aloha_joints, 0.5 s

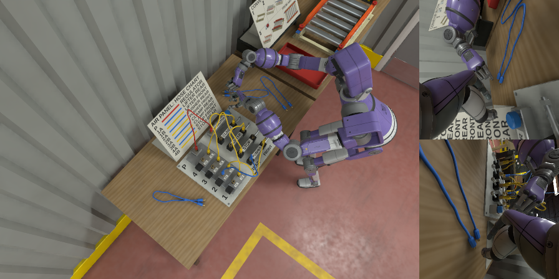R joints 78 36 -24 73 82 -66 -104, 685 -226 874, 71 6 -70, -9 100 0, 11, tips 15 28 124, 15 66 125, 6 43 74, -10 40 66. L joints 91 9 -49 81 48 -58 -57, 669 -84 923, 72 -3 -69, 4 100 0, 14, tips 15 -26 124, 15 -67 126, 7 -43 74, -10 -40 66. Torso joints 349. Base. Camera 732 833 2370, 3 -43 -90, -100 -3 -2
[1.587, 0.165, -0.856, 1.410, 0.839, -1.012, -1.003, 0.15, 0.015, -0.026, 0.124, 0.015, -0.067, 0.126, 0.007, -0.043, 0.074, -0.010, -0.040, 0.066, 1.363, 0.620, -0.413, 1.277, 1.432, -1.153, -1.821, 0.11, 0.015, 0.028, 0.124, 0.015, 0.066, 0.125, 0.006, 0.043, 0.074, -0.010, 0.040, 0.066, 0.349, 0.000, 0.000, 0.000]

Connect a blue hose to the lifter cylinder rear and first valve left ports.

[1.587, 0.165, -0.856, 1.411, 0.839, -1.012, -1.002, 0.15, 0.015, -0.026, 0.124, 0.015, -0.067, 0.126, 0.007, -0.044, 0.074, -0.010, -0.040, 0.067, 1.387, 0.550, -0.424, 1.115, 1.423, -1.104, -1.941, 0.03, 0.015, 0.036, 0.123, 0.016, 0.058, 0.124, 0.006, 0.043, 0.073, -0.010, 0.040, 0.065, 0.349, 0.000, 0.000, 0.000]
